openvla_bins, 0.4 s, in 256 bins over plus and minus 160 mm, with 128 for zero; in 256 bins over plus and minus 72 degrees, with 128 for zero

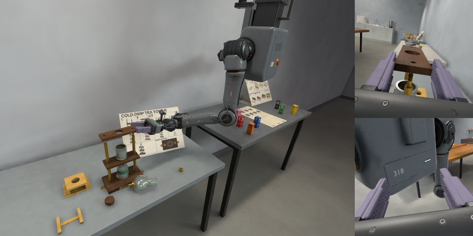R 391 -442 1300, 10 34 -94, -99 -4 -12, 81. L -212 48 931, -78 4 -62, -59 -37 72, 57. Base. Camera 757, 5 -90 -42

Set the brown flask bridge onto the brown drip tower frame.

128 128 128 128 128 128 220 129 134 131 128 128 128 130 128 128 128
